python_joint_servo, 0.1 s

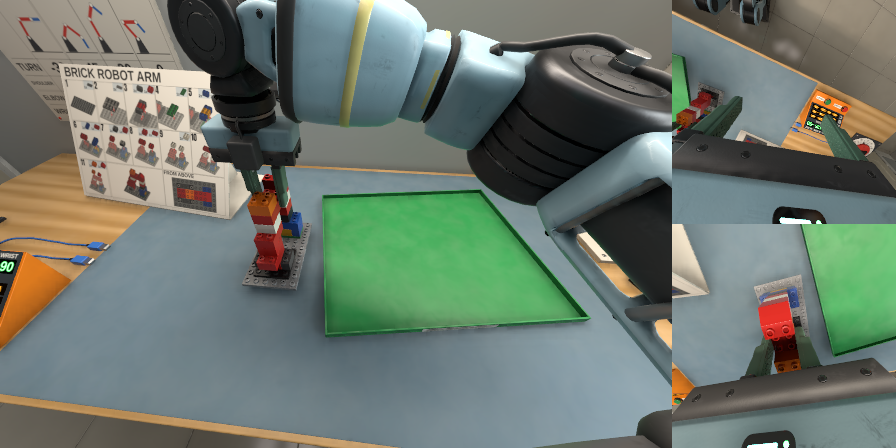R joints 142 -3 -86 65 102 -99 -99, 539 73 140, 0 0 -100, -19 -98 0, 30. L joints 49 136 20 110 -35 100 -151, 334 350 319, 0 0 -100, 0 100 0, 110. Torso joints 249. Base. Head -5 45. Camera 242 -7 369, 70 -6 -71, -9 -100 0
right.servo_j([2.471, -0.060, -1.494, 1.138, 1.784, -1.730, -1.727])
right.gripper.move(0.030)
left.servo_j([0.862, 2.368, 0.349, 1.923, -0.609, 1.747, -2.642])
left.gripper.move(0.110)
torso.move(0.249)
base.move(0.000, 0.000, 0.000)
head.move(-0.091, 0.790)

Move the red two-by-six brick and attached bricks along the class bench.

right.servo_j([2.459, -0.056, -1.498, 1.154, 1.777, -1.720, -1.718])
right.gripper.move(0.001)
